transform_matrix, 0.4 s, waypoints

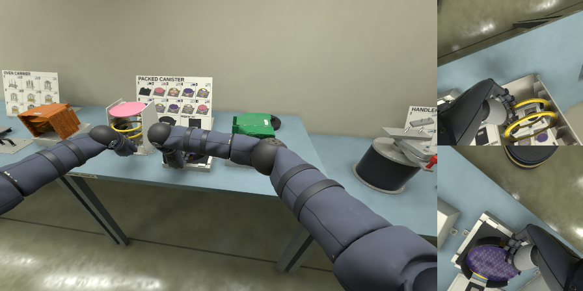R 679 -49 71, 81 -39 -44, -39 22 -90, 0, tips 15 39 124, 24 54 125, 7 55 125, -10 43 56, -22 41 51. L 806 180 108, 99 -10 -14, 14 -1 99, 0, tips 15 -39 124, 24 -53 126, 6 -54 125, -10 -41 64, -21 -39 57. Base. Head -17 38. Camera 133 -25 528, 75 -23 -62, -29 -96 0
right matrix: -0.445 -0.386 0.808 0.679 -0.895 0.218 -0.389 -0.049 -0.026 -0.896 -0.442 0.071; gripper: 0.000; thumb: 0.015 0.039 0.124; index: 0.024 0.054 0.125; middle: 0.007 0.055 0.125; ring: -0.010 0.043 0.056; little: -0.022 0.041 0.051
left matrix: 0.100 0.137 0.986 0.806 0.995 -0.012 -0.099 0.180 -0.001 0.991 -0.137 0.108; gripper: 0.000; thumb: 0.015 -0.039 0.124; index: 0.024 -0.053 0.126; middle: 0.006 -0.054 0.125; ring: -0.010 -0.041 0.064; little: -0.021 -0.039 0.057
base: 0.000 0.000 0.000
head: -0.298 0.664

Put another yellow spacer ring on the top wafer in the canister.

right matrix: -0.445 -0.385 0.808 0.679 -0.895 0.217 -0.390 -0.049 -0.026 -0.897 -0.441 0.072; thumb: 0.015 0.040 0.124; ring: -0.010 0.042 0.057; little: -0.021 0.041 0.051
left matrix: 0.100 0.137 0.986 0.798 0.995 -0.013 -0.099 0.185 -0.001 0.991 -0.137 0.110; thumb: 0.017 -0.055 0.118; index: 0.022 -0.045 0.122; middle: 0.006 -0.046 0.121; ring: -0.010 -0.041 0.059; little: -0.021 -0.040 0.055
